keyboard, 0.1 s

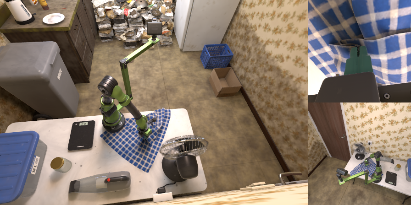R -27 1043 384, 11 99 -9, -77 14 62, 2. Camera 1819, 2 84 55, 100 -3 0

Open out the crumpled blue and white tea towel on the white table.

> z33
